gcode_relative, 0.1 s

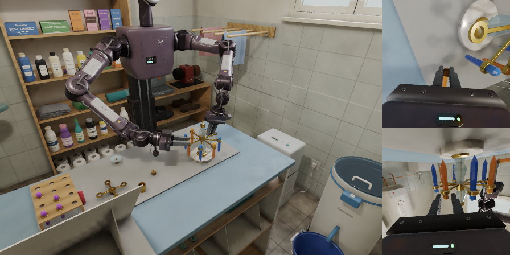R 585 -123 947, 62 78 -8, -78 62 0, 25. L 515 87 879, -8 -28 -96, -24 -92 30, 14. Base. Camera 1290 -660 1521, -68 54 -49, 62 79 1

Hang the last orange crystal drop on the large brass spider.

T1 G91 G1 X-3.2 Y-4.2 Z4.4 A-0.3 B0.1 C0.0 S24.8
T2 G91 G1 X1.6 Y-0.7 Z3.9 A-1.0 B-1.1 C-0.5 S6.7
